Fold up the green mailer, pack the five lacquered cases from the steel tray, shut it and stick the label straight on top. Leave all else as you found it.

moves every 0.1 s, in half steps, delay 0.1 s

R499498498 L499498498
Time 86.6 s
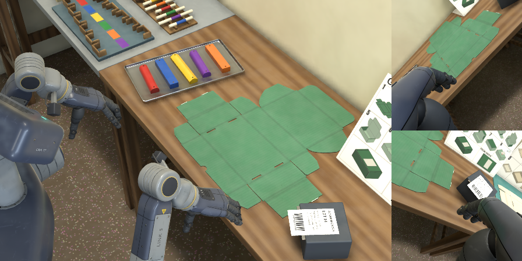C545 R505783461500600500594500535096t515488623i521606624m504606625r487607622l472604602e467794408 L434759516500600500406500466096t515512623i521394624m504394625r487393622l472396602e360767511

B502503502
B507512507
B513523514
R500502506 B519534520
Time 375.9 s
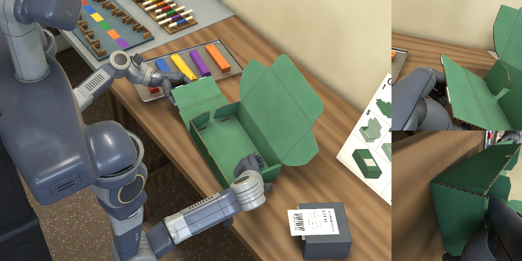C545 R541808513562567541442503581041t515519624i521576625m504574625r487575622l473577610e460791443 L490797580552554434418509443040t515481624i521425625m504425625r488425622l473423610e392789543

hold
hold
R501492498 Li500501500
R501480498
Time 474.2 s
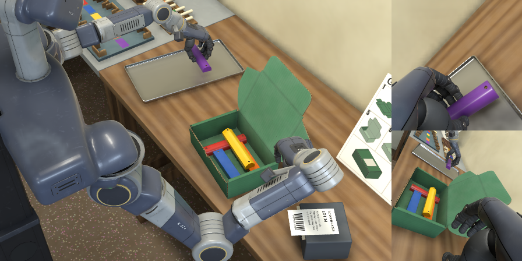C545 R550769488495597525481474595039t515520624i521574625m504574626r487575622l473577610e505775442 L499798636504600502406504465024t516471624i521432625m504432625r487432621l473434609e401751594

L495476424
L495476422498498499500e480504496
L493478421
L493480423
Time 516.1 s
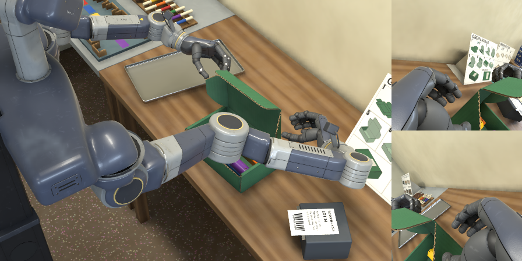C545 R558768523420537547548492588040t515519624i521574625m504574625r488575622l472577609e514739485 L511769581529537412404508472040t515480624i521425625m504426625r488425622l473423609e397739598

Re495538480
Re496538478
Re498538477
Re499536475
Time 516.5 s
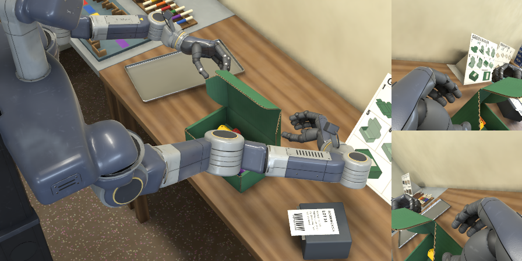C545 R558768523420537547548492588040t515519624i521574625m504574625r488575622l472577609e512747482 L511768581529537412404508472040t515480624i521425625m504426625r488425622l473423609e397739598

Re500532471
Re500530469
Re503528468
Re503526466
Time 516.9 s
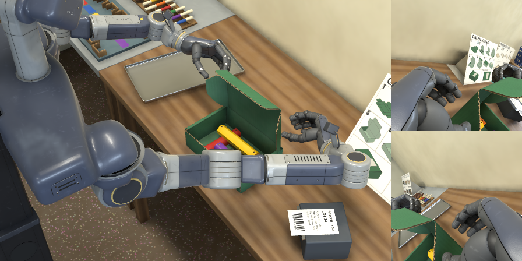C545 R558768523420537547548492588040t515519624i521574625m504574625r488575622l472577609e511755476 L511768581529537412404508472040t515480624i521425625m504426625r488425622l473423609e397739598

Re506522464
Re506520464
R499498498e506516462
Re509514461
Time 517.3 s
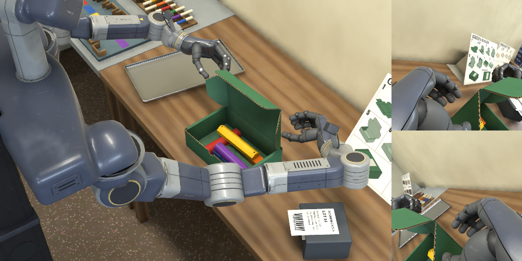C545 R558768523420537547548492588040t515519624i521574625m504574625r488575622l472577609e512760469 L511768581529537412404508472040t515480624i521425625m504426625r488425622l473423609e397739598

Re508510463
hold
hold
hold
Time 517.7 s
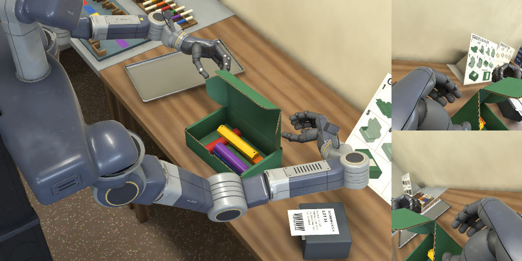C545 R558768523420537547548492588040t515519624i521574625m504574625r488575622l472577609e513763462 L511768581529537412404508472040t515480624i521425625m504426625r488425622l473423609e397739598

R496498501 L501500496
R493498502 L502498492
R492500506 L505498491
R490500507 L507498490
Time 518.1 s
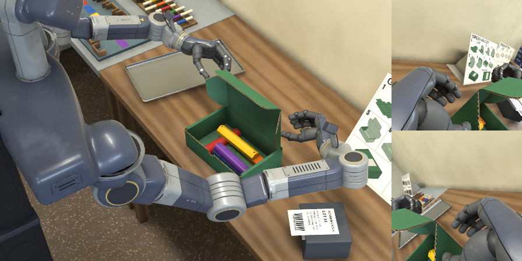C545 R557768524420537547548492587040t515519624i521574625m504574625r488575622l472577609e512763462 L511768580529537412404508472040t515480624i521425625m504426625r488425622l473423609e397739598

R489498509 L508498486
R488498511 L509500484
R487498511 L508500486
R487498509 L508498486
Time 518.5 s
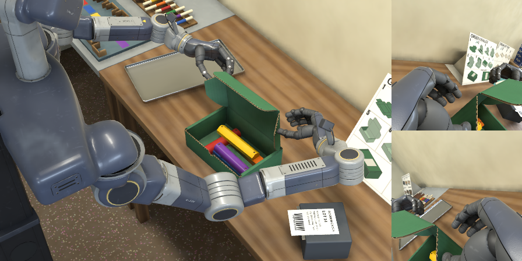C545 R555768526420537547548492588040t515519624i521574625m504574625r488575622l472577609e511764463 L513769578529537412404508472040t515480624i521425625m504426625r488425622l473423609e399739598

R487498509 L509498484
R487500511 L509498484
R487500511 L509500484t501500500
R487498511 L509500484t501500500
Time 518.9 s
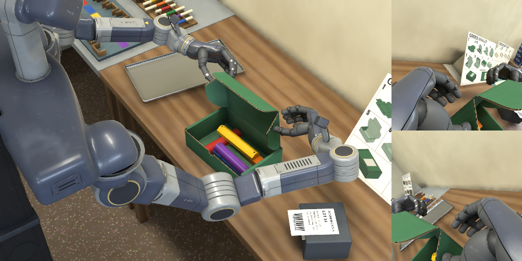C545 R553768528420537547548492588041t515519624i521574625m504574625r488575622l472577609e509766464 L515769575529537412404508472040t514481624i521425625m504426625r488425622l473423609e400740598

R487498509 L506498485
R488500507t501502500 L504498485
R488500505 L504498487
R491498504 L503498488t501499500
